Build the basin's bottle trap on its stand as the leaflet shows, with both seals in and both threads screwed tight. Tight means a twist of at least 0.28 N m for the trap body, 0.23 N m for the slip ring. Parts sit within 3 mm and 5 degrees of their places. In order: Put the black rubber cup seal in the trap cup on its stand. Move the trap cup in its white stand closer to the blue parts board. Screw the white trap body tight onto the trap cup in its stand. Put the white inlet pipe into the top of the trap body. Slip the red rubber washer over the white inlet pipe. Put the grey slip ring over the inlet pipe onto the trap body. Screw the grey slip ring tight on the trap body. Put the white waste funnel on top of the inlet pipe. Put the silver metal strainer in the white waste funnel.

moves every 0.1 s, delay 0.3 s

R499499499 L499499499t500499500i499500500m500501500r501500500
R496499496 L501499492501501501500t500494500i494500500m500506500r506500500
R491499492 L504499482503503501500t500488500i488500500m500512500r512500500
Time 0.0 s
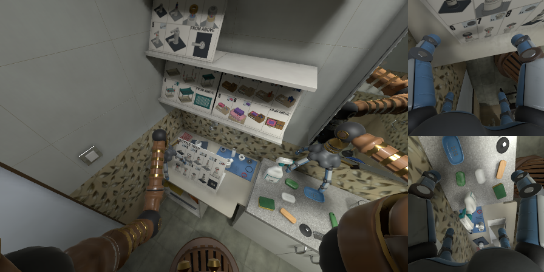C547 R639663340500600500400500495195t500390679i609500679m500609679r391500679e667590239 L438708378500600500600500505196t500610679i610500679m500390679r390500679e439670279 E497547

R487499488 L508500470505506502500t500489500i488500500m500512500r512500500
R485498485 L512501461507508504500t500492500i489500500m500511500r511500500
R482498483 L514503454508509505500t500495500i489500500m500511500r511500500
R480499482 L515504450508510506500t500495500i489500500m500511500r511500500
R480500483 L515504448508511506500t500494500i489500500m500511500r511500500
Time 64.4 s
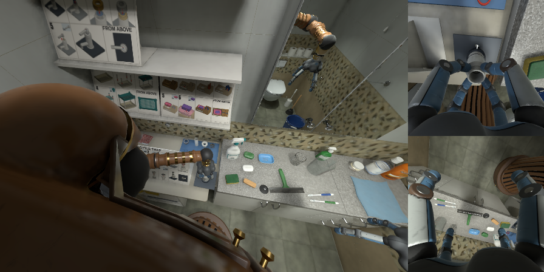C554 R653660235500600500416500555195t500390679i609500679m500609679r391500679e634591133 L502745341500600499579500561035t500528678i527499677m498473678r472502678e403652318 E533554

hold
hold
L499499499500505499500
L499499499500509499500
L499499500500511500500i464504476m504537475r538497474
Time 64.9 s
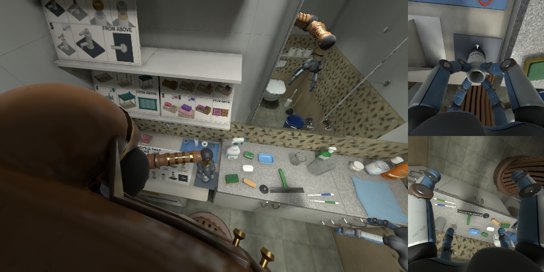C554 R653660235500600500416500555195t500390679i609500679m500609679r391500679e634591133 L502745341499600499578501563035t500528678i527499678m499473678r472501678e403653318 E533554

L499500500500497500500
hold
hold
hold
hold
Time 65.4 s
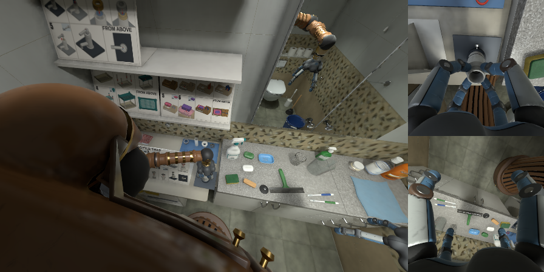C554 R653660235500600500416500555195t500390679i609500679m500609679r391500679e634591133 L502745341499600499579501561035t500528678i527500677m500473678r472500678e403652319 E533554

L499499500500503499500
L499499499500505499500
L499499499500505500500
L499500500500505500500
L499500500500504499500i464505476m505537475r538496475
hold
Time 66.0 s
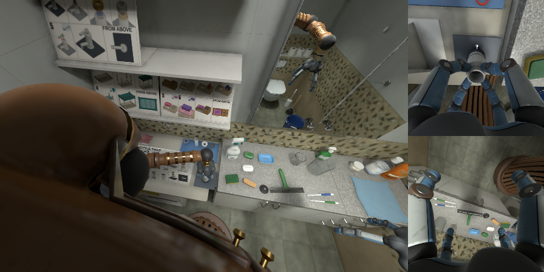C554 R653660235500600500416500555195t500390679i609500679m500609679r391500679e634591133 L502745341499600500581501559035t500528678i527499677m499473678r472501678e403652320 E533554

hold
Lt500486493i480503490m503521489r521497489
L499499499t500499500i499500500m500501500r501500500
Lt500501500i501500500m500499500r499500500
Lt500501500i502500500m500499500r499500500
Lt500502499i502500499m500499499r499500499
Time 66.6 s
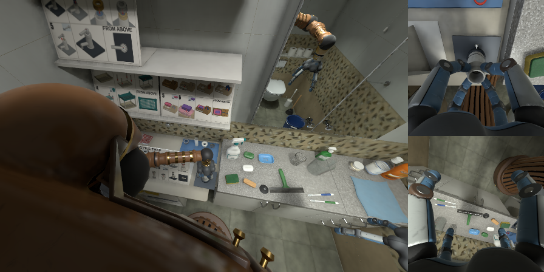C554 R653660235500600500416500555195t500390679i609500679m500609679r391500679e634591133 L502745341499600499582501557036t500528678i527499678m498473678r472501678e403651320 E533554

Lt500502499i502501499m500498499r498500499
Lt500509500i509501500m501490500r491499500
L499500500500499500500i509502501
L498499500500491500500i507501501m501493501r493499501
L498498500500480500500m501497501
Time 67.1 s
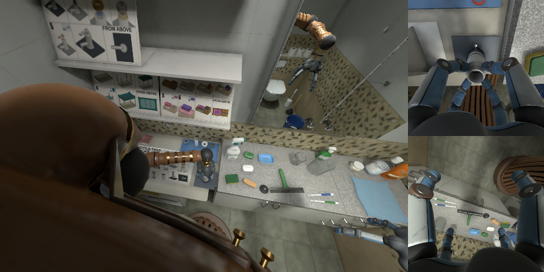C554 R653660235500600500416500555195t500390679i609500679m500609679r391500679e634591133 L502745341500600500583500555042t500531678i531498678m498470678r470501678e403651320 E533554

L498496500500470500500
L499495499500463500500
L499494499500455500500
L499494499500449501500
L499494500500447501500
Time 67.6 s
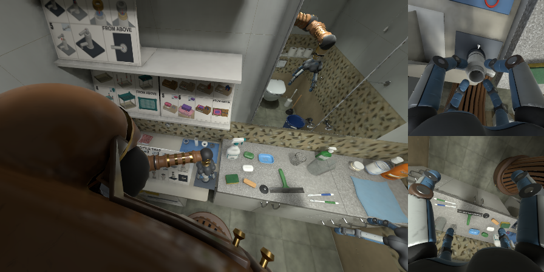C554 R653660235500600500416500555195t500390679i609500679m500609679r391500679e634591133 L502744341500600499565501576059t500540678i539500678m500461679r461500678e403655313 E533554

L499494500500446501500
L499495500500445501500
L499495500500445501500
L499495500500446501500
L499495500500446501500e518508480
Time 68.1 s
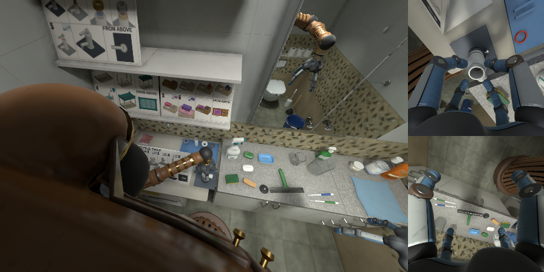C554 R653660236500600500416500555195t500390679i609500679m500609679r391500679e634591133 L502741341501600499476501597060t500540678i540500678m500461679r461500678e411665291 E533554

L499496500500447501500e517506484
L498498500500448501500e516505485
L498498500500448501500
L498497500500448501500
L499497500500448500500
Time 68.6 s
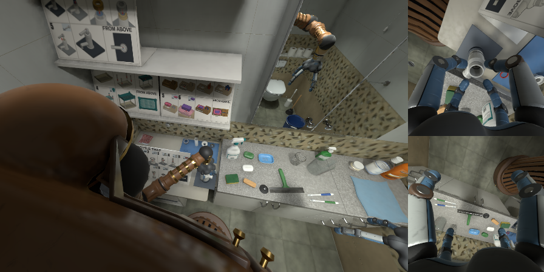C554 R653660236500600500416500555195t500390679i609500679m500609679r391500679e634591133 L502738341500600500404501529060t500540678i540500678m500461679r461500678e420670277 E533554

L499498500500448500500
L499499500500449500500
L499498501500449500500e511502494
L498499506500448500500
L497500514500448500500
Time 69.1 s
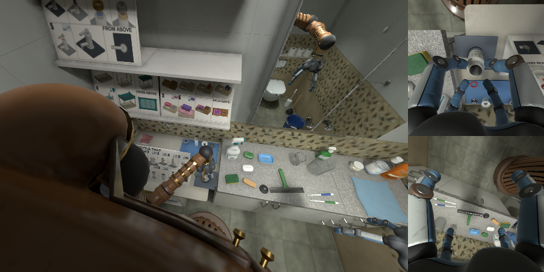C554 R653660236500600500416500555195t500390679i609500679m500609679r391500679e634591133 L502737342500600500424500435060t500540678i540500678m500461679r461500678e427672269 E533554

L495501525500448500500
L494502535500450500500
L491505544501458500500
L487509550501471500500
L485512554502484500500
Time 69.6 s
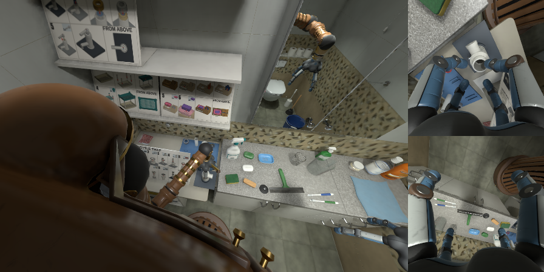C554 R653660236500600500416500555195t500390679i609500679m500609679r391500679e635591134 L501737348500600500512500401060t500540678i540500678m500461679r461500678e436674267 E533554

L485513556502494500500
L484513556
L484510556
L483507556
L482504557
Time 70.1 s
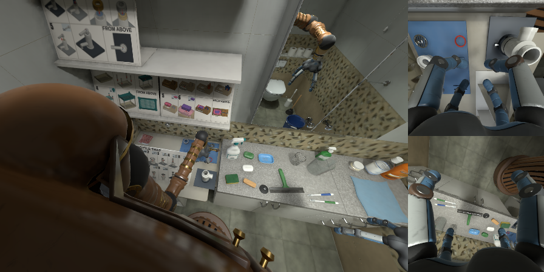C554 R653660236500600500416500555195t500390679i609500679m500609679r391500679e634591133 L495743375500600500557500418060t500540678i540500678m500461679r461500678e454675280 E533554

L482501553
L483497549
L485495541501501501500e519484539
L487495533
L492500523500501500500
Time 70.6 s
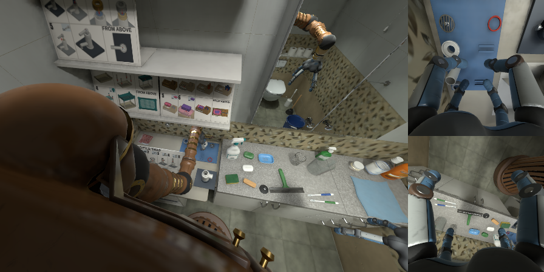C554 R653660235500600500416500555195t500390679i609500679m500609679r391500679e634591133 L487746406501600500557500418060t500540678i540500678m500461679r461500678e471670303 E533554

L494506515
L497507508
hold
hold
hold
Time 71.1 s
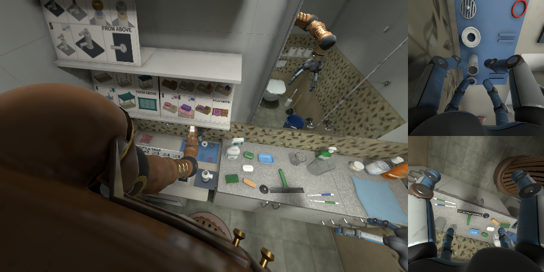C554 R653660235500600500416500555195t500390679i609500679m500609679r391500679e634591132 L481747422501600499557499418060t500540678i540500678m500461679r461500678e477663319 E533554

L499501499m500501500
L499505501t500496501i496500501m500505500r504500501
L500510502
L500513502t500499500i499500500m500501500r501500500
L500515501t500494498i491500497m500509497r509500497
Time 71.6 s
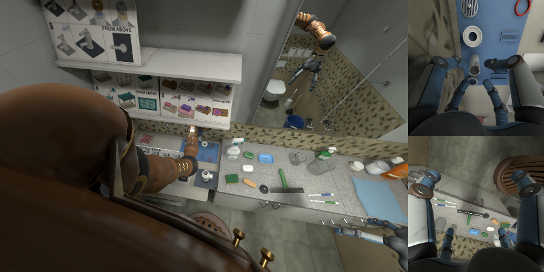C554 R653660235500600500416500555195t500390679i609500679m500609679r391500679e634591132 L481748423500600500556500417060t500540678i540500678m500461679r461500678e477663320 E533554

L499514500t500498500i498500500m500501500r501500500
L498512500501500500500
L498509499i502500501
L499506499
L499503499
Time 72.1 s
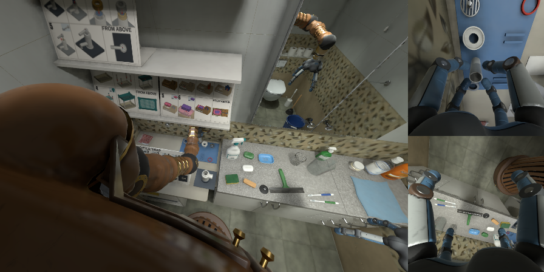C554 R653660235500600500416500555195t500390679i609500679m500609679r391500679e634591132 L482755423500600499556499417045t500533678i533500678m500468678r468500678e477661322 E533554

hold
hold
hold
Lt500493500i494500500m500506500r506500500
Lt500488500i489500500m500511500r512500500
Lt500487500i488500500m500513500r513500500
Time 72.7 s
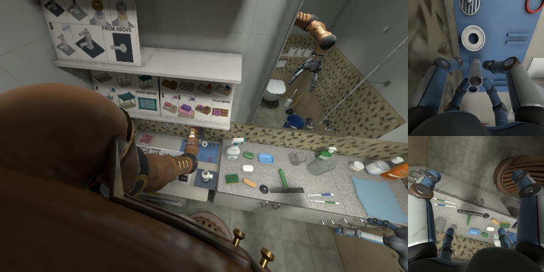C554 R653660235500600500416500555195t500390679i609500679m500609679r391500679e634591132 L482758423500600500556500417049t500534679i534500679m500466679r465500679e477661322 E533554

Lt500498499i497500499m500503499r504500499
Lt500495497i492500496m500508496r508500496
Lt500489494i486500493m500516492r515500492
Lt500485493i480500490m500521489r520500489
Lt500488494i485500492m500517491r516500491
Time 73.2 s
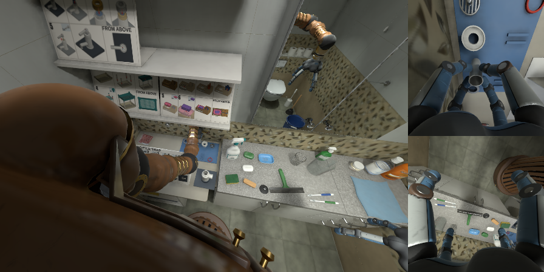C554 R653660235500600500416500555195t500390679i609500679m500609679r391500679e634591132 L482758423500600500556500417030t500524679i525500679m500474679r475500679e477661322 E533554

L499496500t500491495i488500494m500514493r513499493
L498489500
L498482499t500491496
L499478497m499514493
L501479491t500491495i487500493m499515492r514500493
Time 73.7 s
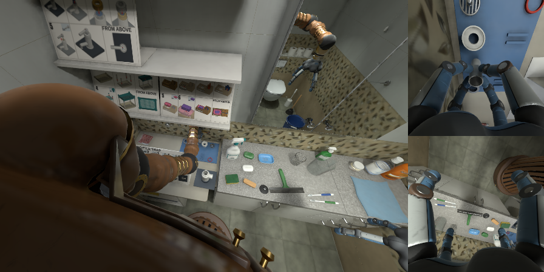C554 R653660235500600500416500555195t500390679i609500679m500609679r391500679e634591132 L482757423500600500556500417027t500522678i522500678m500476678r476500678e477661322 E533554

L504485482501500501500t500489494i485500492m499517491r516500492
L507491472502500501500t500488494i483500491m499519490r518500491
L510496462502500500500t500487493i482500490m499520489r519499490
L512499455502500500500
L512500451502500500500
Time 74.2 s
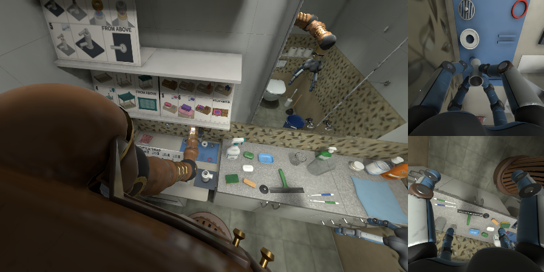C554 R653660235500600500416500555195t500390679i609500679m500609679r391500679e634591132 L484746416499600503556503417026t500522678i522500678m500476678r476501678e475667311 E533554

L512498449
L512496448501500499500
L512491449
L511486450
L510480452
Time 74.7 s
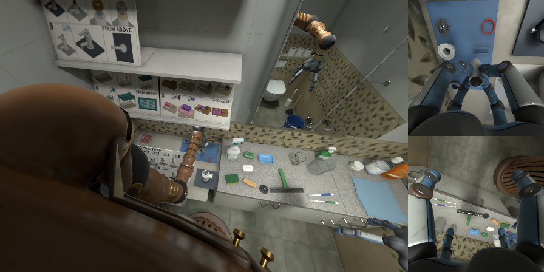C554 R653660235500600500416500555195t500390679i609500679m500609679r391500679e634591133 L490745394499600507556506418026t500522678i522500678m500476678r476501678e464673291 E533554

L509475454
L509472456497500500500
L509471457
L508473460496500499500
L507476461496500499500
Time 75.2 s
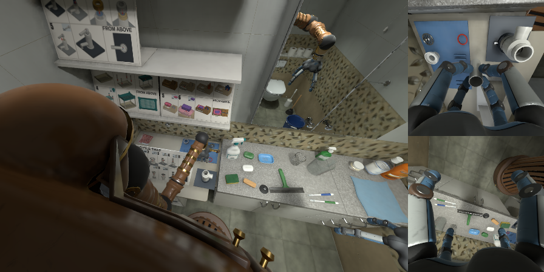C554 R653660236500600500416500555195t500390679i609500679m500609679r391500679e634591133 L496734368499600508556507418026t500522678i522500677m500476678r476501678e447675274 E533554

L506481465496500499500
L504486471496500500500
L503493479
L502501486497500500500
L501504492t500490495i486499492m499517491r515499492
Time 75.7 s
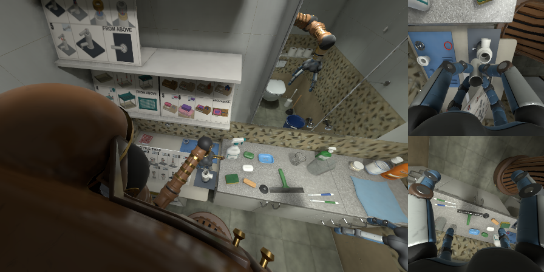C554 R653660236500600500416500555195t500390679i609500679m500609679r391500679e634591134 L501721346500600503556502417026t500522678i522500677m500476678r476501678e437674266 E533554

Lt500492496i489499494m499514493r512499494
hold
hold
L499500499
L500502497
L501503496499500499500
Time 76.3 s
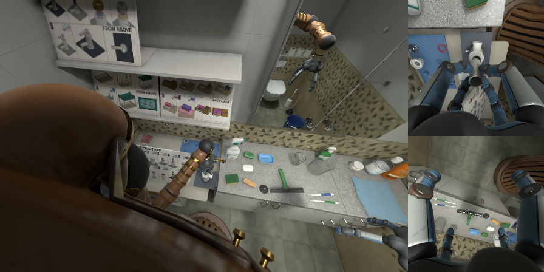C554 R653660236500600500416500555195t500390679i609500679m500609679r391500679e634591133 L502721342500600500556500417027t500522678i522500677m500476678r476501678e436673265 E533554

L501503496
L501503497
L500503498
L499504499
L498505500
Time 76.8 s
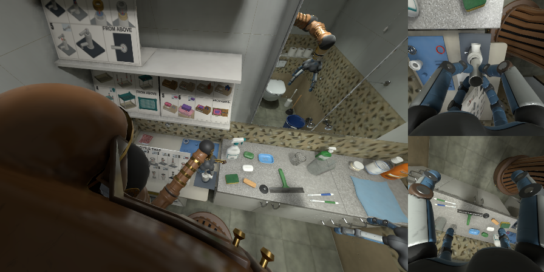C554 R653660236500600500416500555195t500390679i609500679m500609679r391500679e634591134 L503723341500600499556499417027t500522678i522500677m500476678r476501678e436673264 E533554

L498505500
L498505500e496500502
L498506499t500491495i487500493m499515492r514498493
L498499499t500489494i484500492m499518490r517498491
Lm499519490r516498492
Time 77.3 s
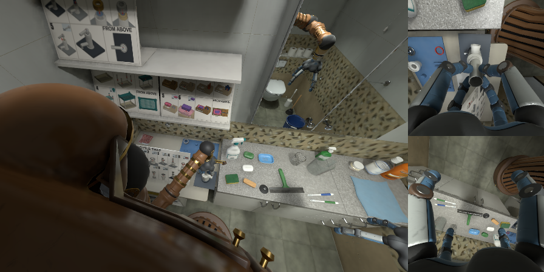C554 R653660236500600500416500555195t500390679i609500679m500609679r391500679e634591134 L503725340500600499556499417027t500522678i522500677m500476678r476501678e435673264 E533554

hold
hold
hold
hold
L498497500t500492496i489499494m499515493r512498494
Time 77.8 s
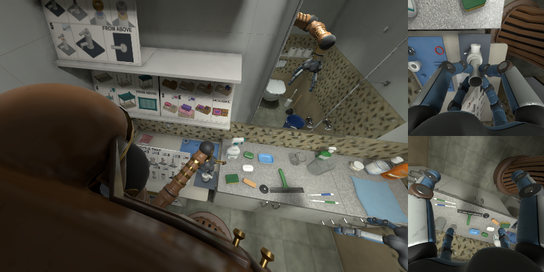C554 R653660236500600500416500555195t500390679i609500679m500609679r391500679e634591133 L503725340500600499556499417026t500522678i522500677m500476678r476500678e435673265 E533554

L498495500
L499494500
L499494500
hold
L498498500
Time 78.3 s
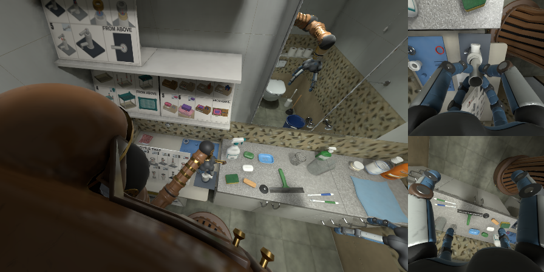C554 R653660236500600500416500555195t500390679i609500679m500609679r391500679e634591134 L503723340500600499556499417027t500522678i522500677m500475678r476500678e435673265 E533554

hold
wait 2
L499501500
L498502501501500501500
L498502502
L498502502
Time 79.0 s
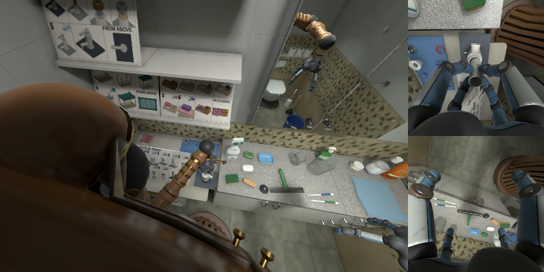C554 R653660236500600500416500555195t500390679i609500679m500609679r391500679e634591133 L503722340500600499556499417027t500522678i522500677m500475679r476500678e435673265 E533554

L498502501
L498503500
L498504499
L498504499
L498505499
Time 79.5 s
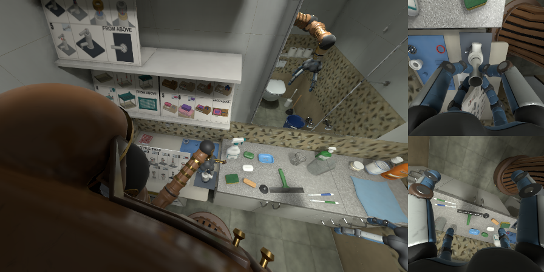C554 R653660236500600500416500555195t500390679i609500679m500609679r391500679e634591133 L503723341499600500556500417027t500522678i522500677m500475679r476500678e435673265 E533554

L498505500
L498505500
L499505500
L499505500i488499494m499516491
L498505500
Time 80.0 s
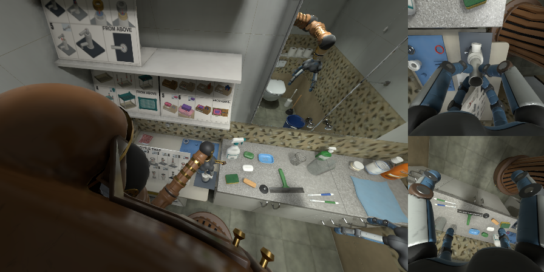C554 R653660236500600500416500555195t500390679i609500679m500609679r391500679e634591133 L502726341499600500556500417027t500522678i522500677m500475678r476500678e435673265 E533554

L498505500
L499505500
L499505499
L499505499
L499506499
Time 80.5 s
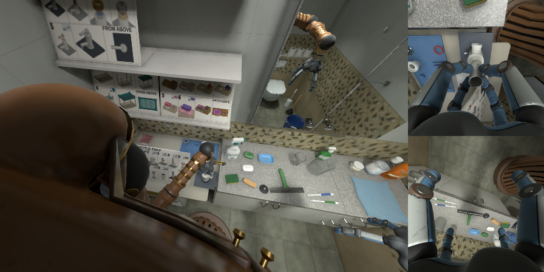C554 R653660236500600500416500555195t500390679i609500679m500609679r391500679e634591133 L502729341499600500556500417027t500522678i522500677m500476678r476500678e434673264 E533554

L499506500
L499505500
L498504500
L498505500
L499505500
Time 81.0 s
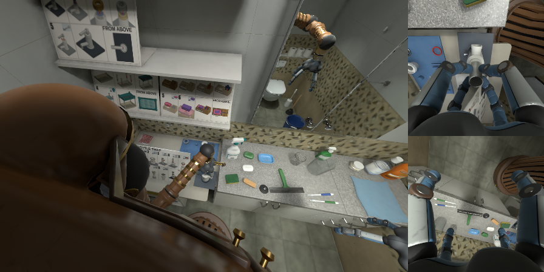C554 R653660236500600500416500555195t500390679i609500679m500609679r391500679e634591133 L503732341499600500556500417027t500522678i522500677m500476678r476500678e434673264 E533554

hold
Li487499494m499517492r513498494
Lt500491495i485499492m499519490r515498492
Lt500489495i483499491m499521489r517498491
Li489499494m499520489r512498494
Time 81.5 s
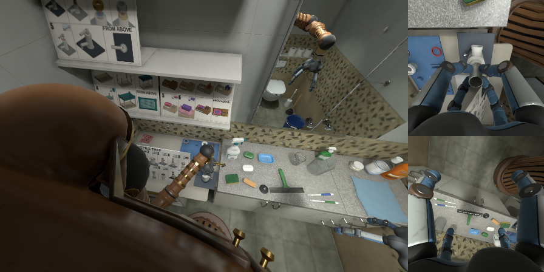C554 R653660236500600500416500555195t500390679i609500679m500609679r391500679e634591134 L503734342499600500556500417027t500522678i522500677m500476678r476500678e434673264 E533554

Lt500502501i502499501m500508497r499499501
Lt500528508i543500510m500477507r458499509
Lt500566507i596500499m500446508r406500498
Lt500570502i605501484m500425503r396501483
Lt500554494m500445498
Lt500528493i532500482m500465493r468500483
Lt500512496i516500489m500482494r484500489
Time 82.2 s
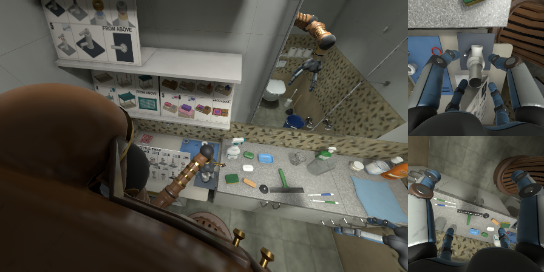C554 R653660236500600500416500555195t500390679i609500679m500609679r391500679e634591134 L503735341499600500556500417108t500569687i587499687m500441687r413500687e434673264 E533554

Lt500506498i512500490r488500491
hold
Li503500497
L498499500t500494500m500502500
L499492501t500488500m500508500
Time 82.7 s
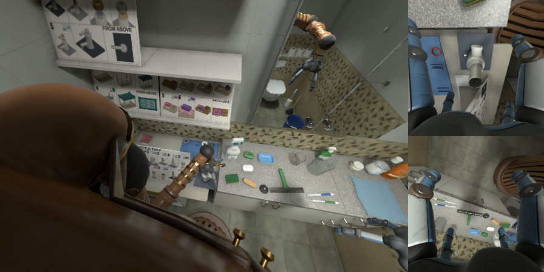C554 R653660236500600500416500555195t500390679i609500679m500609679r391500679e634591134 L503734341499600500556500417196t500610679i642500661m500391679r356500660e434673264 E533554

L500486503500499500500t500488500m500511500
L501488507500498500500t500491499m500511499
L501495512500498500500t500494499m500510499
L501504518500497500500t500495500m500511500
L502511524500495500500t500495500m500512500
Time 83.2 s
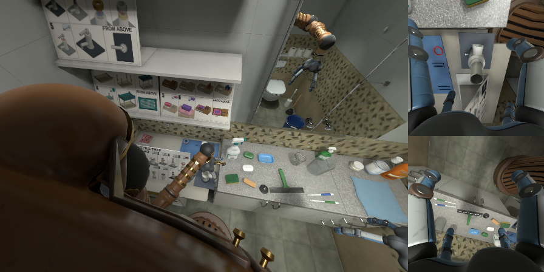C554 R653660236500600500416500555195t500390679i609500679m500609679r391500679e634591134 L503731343499600500557500418178t500598679i642500661m500401679r356500660e435673264 E533554

L503519529500494500500t500493500m500513500
L505524533500494500500t500492500m500512500
L505527536500493500500t500492500m500512500
L505528538501493500500t500493500m500512500
L506529537501493500500t500493500m500512500
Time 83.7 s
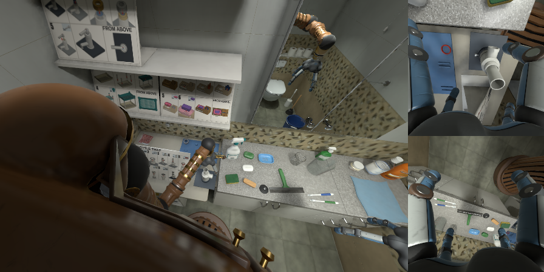C554 R653660236500600500416500555195t500390679i609500679m500609679r391500679e634591134 L505737355499600499564500423149t500588679i642500661m500419679r356500660e444675270 E533554

L508529536501493500500t500492500m500512500
L509529534501494500500t500491500m500512500
L509529530501495500500t500491500m500512500
L507527523t500489500m500512500
L504523515502498499500t500488500m500512500
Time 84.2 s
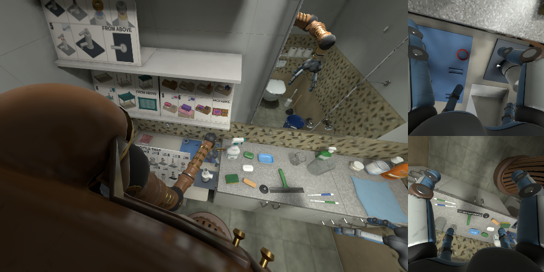C554 R653660236500600500416500555195t500390679i609500679m500609679r391500679e634591133 L509753375499600498573500432119t500575679i642500661m500437679r356500660e460675283 E533554

L501518507t500488500m500512495
L499513502501500500500t500488500m500512490
L498507500t500488500m500511488
Lt500488496m500505493
Lt500487491m500504493
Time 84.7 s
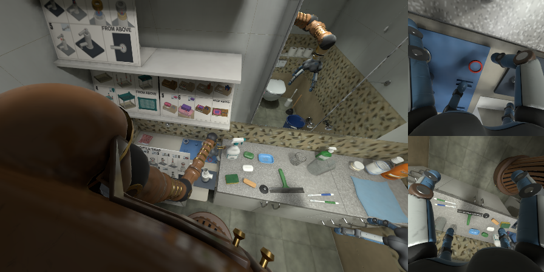C554 R652660235500600500416500555195t500390679i609500679m500609679r391500679e634591133 L512766384499600498576500435082t500558679i642500661m500456676r356500660e469672293 E533554

Lt500490490m500503496
Lt500493492
Lt500495493
hold
Lt500498497
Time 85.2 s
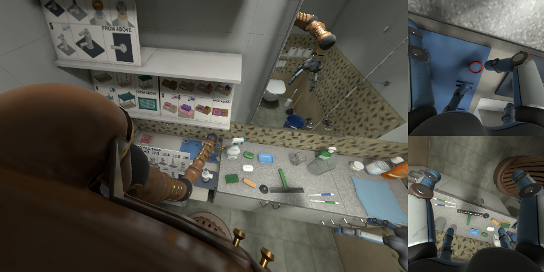C554 R652660235500600500416500555195t500390679i609500679m500609679r391500679e634591133 L512767384498600498576500435051t500537667i642500661m500466663r356500660e470672293 E533554

L499501499t500499502i503500497m500504498
L499505499t500502503i504500497m500500499
L499509500t500500499m500500499
L499512500m500498501
L499514500
L498513500t500499499
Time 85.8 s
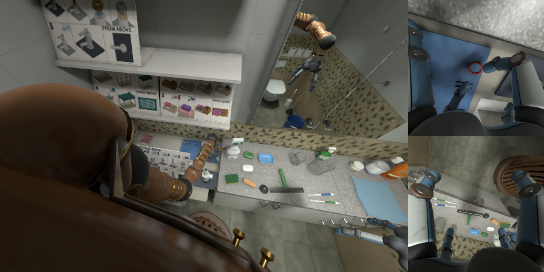C554 R652660235500600500416500555195t500390679i609500679m500609679r391500679e634591133 L512768384498600498576500435047t500534666i643500661m500468662r356500660e470672293 E533554

L498511499
L498509498
L499506499
L499503499
hold
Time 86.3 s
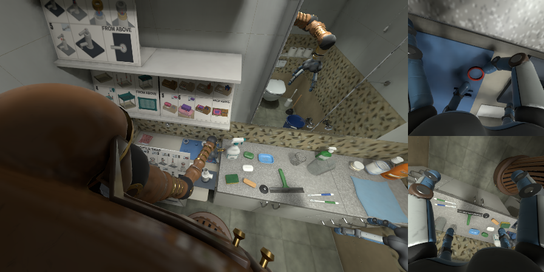C554 R652660235500600500416500555195t500390679i609500679m500609679r391500679e634591133 L512775384498600498576500435047t500533663i646500658m500467663r356500660e471672295 E533554

L499500500
hold
Lt500498500m500503500
Lt500496500m500505500
hold
Lm500505500
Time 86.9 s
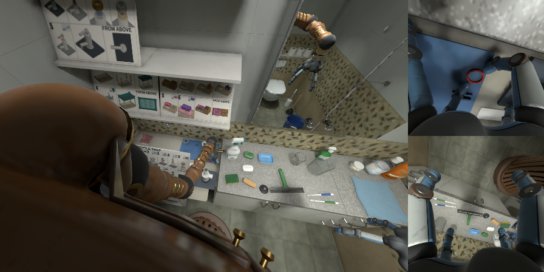C554 R652660235500600500416500555195t500390679i609500679m500609679r391500679e634591133 L512777384498600498576500435047t500533663i646500658m500467663r356500660e472672296 E533554

Lt500495500m500505500
Lt500494500m500505500
Lt500499499m500501499
Lt500498498i497500502m500504497r500500499
Lt500497497i493500506m500506496r503500503
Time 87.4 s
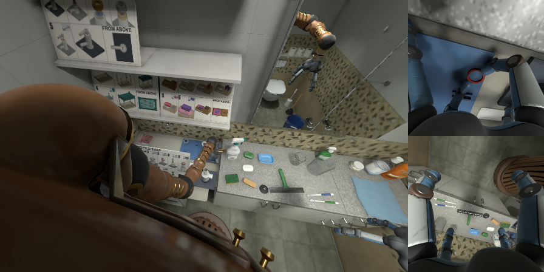C554 R652660235500600500416500555195t500390679i609500679m500609679r391500679e634591133 L512777384498600498576500435036t500528663i646500658m500473663r356500660e472672296 E533554

Li492500506r505500504
Li492500506r505500504
L499499500i492500506r505500504
L499493500i492500505r507500505
L498486499i492500505r506500504
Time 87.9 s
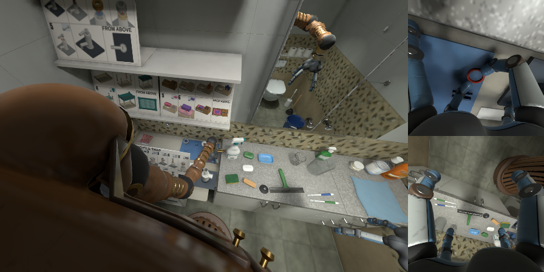C554 R652660236500600500416500555195t500390679i609500679m500609679r391500679e634591133 L512777384498600498576500435035t500527663i639500663m500473663r360500663e472672296 E533554

L496478496500499499500t500496498i492500505m500506497r506500504
L494471492i493500504r508500505
L491464486500498500500i492500504r508500505
L487461479i492500504m500506497r508500505
L488459474499498500500i494500503r507500504
